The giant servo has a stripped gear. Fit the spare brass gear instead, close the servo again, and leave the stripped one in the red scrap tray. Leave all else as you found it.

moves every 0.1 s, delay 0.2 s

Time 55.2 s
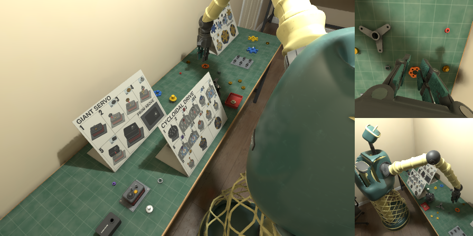C547 R543689559500600500433500575027e583534497

R528498503500503499500 B500500516
R527498503501503500500 B500500515
R525497502501503500500 B500500514
R524497501500503499500 B500500513
R522498500500503499500 B500500512
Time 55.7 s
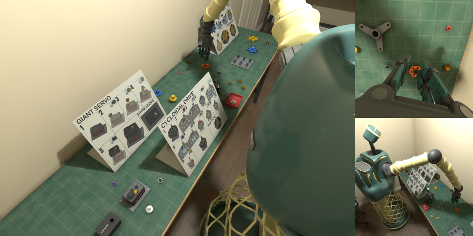C547 R545689559499600500434499575027e580530496

R520498500500503500500e521519512 B500500512
R519497500501502500500e521521513 B500500511
R518498500501502500500 B500500509
R516498501500502500500 B500500508
R514498501500502499500 B500500507
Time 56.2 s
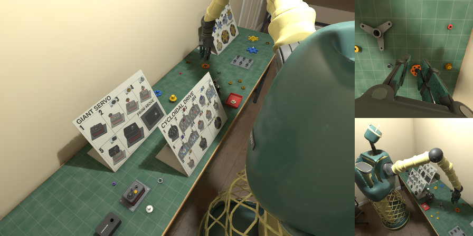C547 R546689560500600500434500575027e579527494

R512499500 B500500506
R510499500500501500500 B500500504
R509500500500501500500 B500500503
R507500500500501500500 B500500503
R504500500
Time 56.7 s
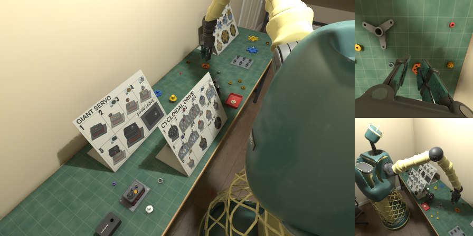C547 R549688560500600500435500576027e578525493

R503500500
R503501500
R503501500
hold
hold
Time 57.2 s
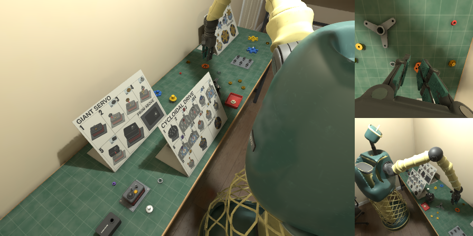C547 R551688560500600500435500576027e579525493

R498500499
hold
hold
R497501503e502531516
R492503509e493535517
R485506517500501500500e486541518
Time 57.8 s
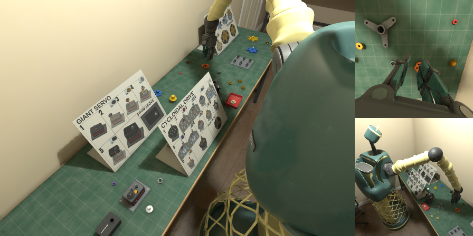C547 R551689560500600500435500576027e579526493

R480508522e486548521
R478509524
R478509525
R478509524
R476508524
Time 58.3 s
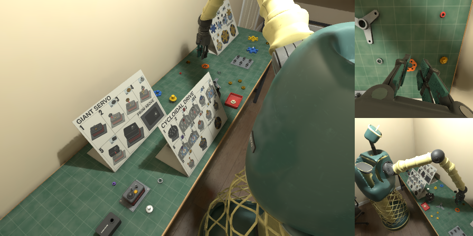C547 R542692571500600500436500577027e570534496

R475508523
R475508520
R477509518
R478509516
R484515509500500500500
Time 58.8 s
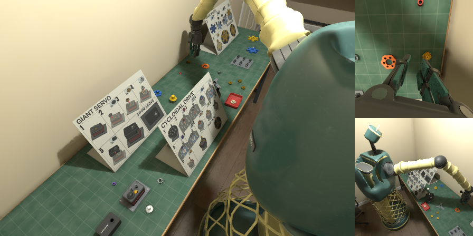C547 R530697586500600499436501577027e565548501

R488520502
R490517496501500502500
R491509492
R492497493
R494488496
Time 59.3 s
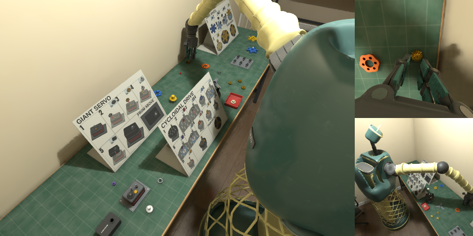C547 R525709592500600498437501578027e562562504

hold
hold
hold
R501475491
R503475490
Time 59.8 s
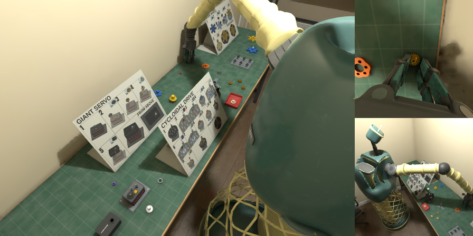C547 R523713593500600500436500577027e560563504

hold
hold
R506478487
R506477487
R506477487
R506478487
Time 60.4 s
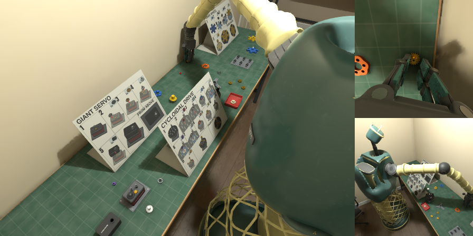C547 R522712595500600501436499577027e560562503

R506478487
hold
R506477486500501501500
R507477486
R507478486
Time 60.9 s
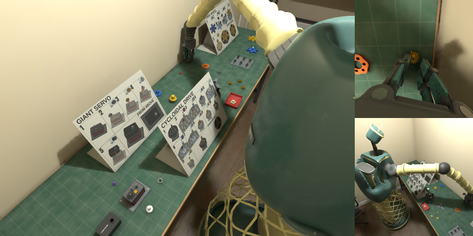C547 R523711595500600501436499577027e560562503

R510481486
hold
R512483485
R512483484498500499500
R513483484
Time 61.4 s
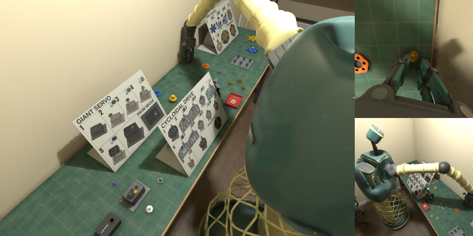C547 R522710596499600502437498577027e560561503

R512483484
R511482484
R511482485
R512483485
R512483485
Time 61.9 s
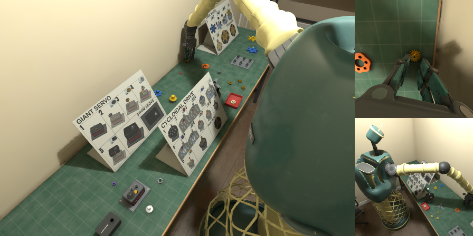C547 R524710595500600502436498577027e560560503

hold
R512483484
hold
hold
R512484483
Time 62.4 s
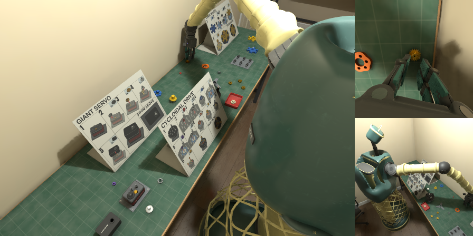C547 R524709596500600502436498577027e560560503

R513484483498501499500
hold
hold
R512486483
R513486482
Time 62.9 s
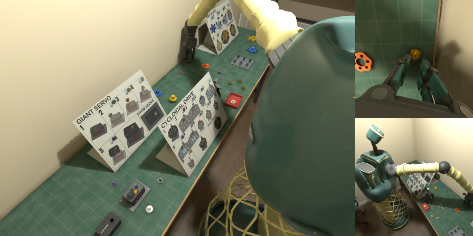C547 R524709596500600502437499577027e560560503

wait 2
R513486483
hold
R513486483
R514486482497500499500
hold
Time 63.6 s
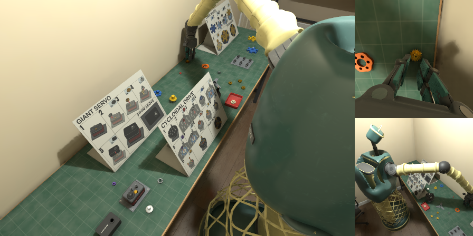C547 R524709595500600502437498577027e560559503

hold
R513486483
hold
R513486483
hold
R514486483
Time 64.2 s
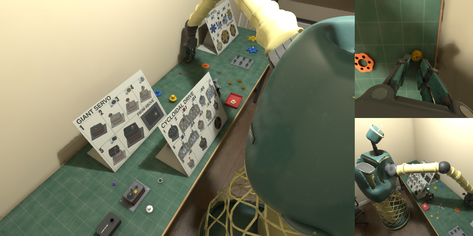C547 R525709594500600501437499577027e560559503

hold
hold
R514487483
hold
hold
R515488483
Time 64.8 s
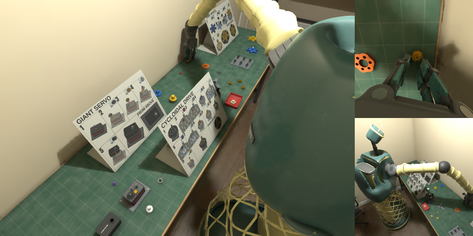C547 R525709594500600501437499577027e561559503

hold
hold
R515488483
hold
hold
R515489483497501498500
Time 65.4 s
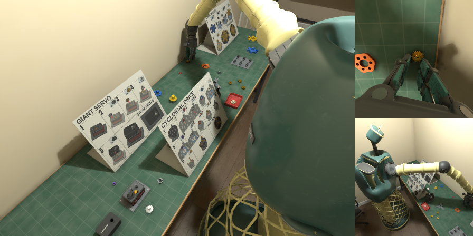C547 R525709594500600501437499577027e561558503

hold
hold
hold
R511486484
R508487485
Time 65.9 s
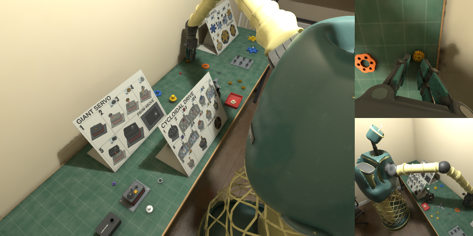C547 R525709594500600500437500578027e560559503

R508488485498500500500
R508487485
R508486486
R508485486
R507484486499501501500
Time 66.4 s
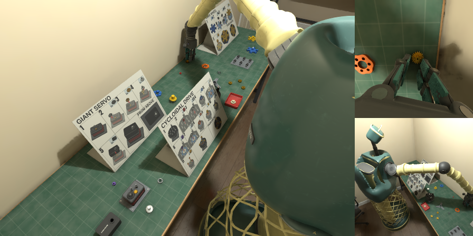C547 R524711594500600500437501577027e560561503

R506482486
hold
hold
R507479485
R508479485
